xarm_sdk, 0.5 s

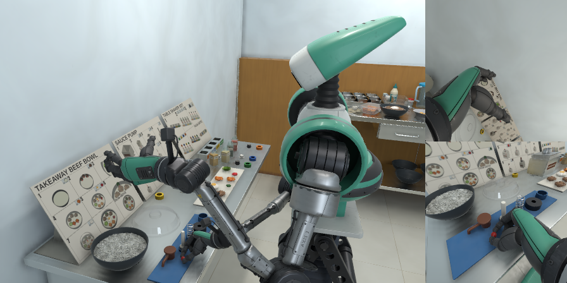R 398 83 20, 56 35 -75, 54 -84 0, 4, tips 15 33 125, 16 60 125, 7 44 69, -10 41 61, -22 40 55. L 478 248 471, 56 -83 10, -81 -51 28, 96, tips 15 12 123, 21 -106 124, 4 -106 125, -13 -107 122, -28 -104 102. Base. Camera 83 987 797, 22 -91 -35, -97 -24 1
right.set_servo_cartesian([397.5, 82.6, 20.3, 179.7, -41.3, 32.7])
right.set_gripper_position(35)
right.move_thumb(15.4, 33.0, 124.5)
right.move_index(15.8, 59.9, 125.3)
right.move_middle(6.5, 43.9, 68.5)
right.move_ring(-9.6, 41.0, 60.5)
right.move_little(-21.7, 40.3, 55.1)
left.set_servo_cartesian([477.5, 247.9, 471.2, 71.3, -72.6, 51.8])
left.set_gripper_position(850)
left.move_thumb(15.1, 12.0, 123.1)
left.move_index(21.1, -105.7, 124.2)
left.move_middle(4.0, -106.2, 125.3)
left.move_ring(-12.6, -106.9, 121.5)
left.move_little(-28.1, -104.4, 102.2)
base.move(0.0, 0.0, 0.0)

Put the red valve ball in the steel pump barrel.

right.set_servo_cartesian([398.6, 81.5, 54.9, 179.7, -41.3, 32.7])
right.set_gripper_position(0)
right.move_thumb(15.3, 38.2, 123.1)
right.move_index(16.5, 54.6, 123.9)
right.move_middle(6.6, 43.9, 67.5)
right.move_ring(-9.6, 41.1, 60.3)
right.move_little(-20.6, 40.3, 54.1)
left.set_servo_cartesian([477.8, 247.8, 471.2, 71.3, -72.6, 51.8])
base.move(-0.1, 0.0, 0.0)
